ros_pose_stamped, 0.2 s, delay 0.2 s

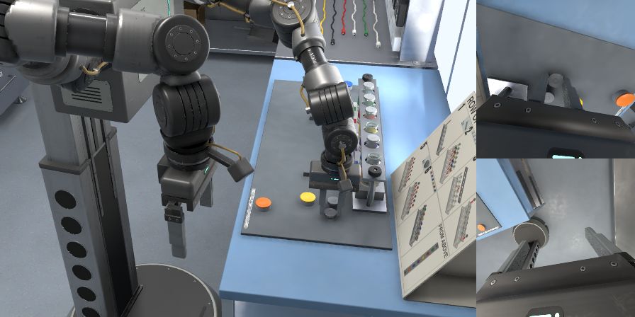R 394 -487 319, 0 0 -100, 0 -100 0, 110. L 562 -51 32, 0 0 -100, -99 -14 0, 29. Base. Camera 651 -1112 915, -23 78 -58, 96 28 0
right_pose: {position: {x: 0.3943, y: -0.4871, z: 0.3187}, orientation: {x: -1.000, y: 0.000, z: 0.000, w: 0.000}}
right_gripper: {position: 0.1100}
left_pose: {position: {x: 0.5619, y: -0.0508, z: 0.0323}, orientation: {x: -0.756, y: 0.654, z: -0.001, w: 0.001}}
left_gripper: {position: 0.0288}
base: {forward: 0.0000, left: 0.0000, turn_left: 0.000}

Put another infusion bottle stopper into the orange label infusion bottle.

right_pose: {position: {x: 0.3943, y: -0.4869, z: 0.3187}, orientation: {x: -1.000, y: 0.000, z: 0.000, w: 0.000}}
left_pose: {position: {x: 0.5614, y: -0.0502, z: 0.0539}, orientation: {x: -0.756, y: 0.654, z: -0.001, w: 0.001}}
left_gripper: {position: 0.0202}
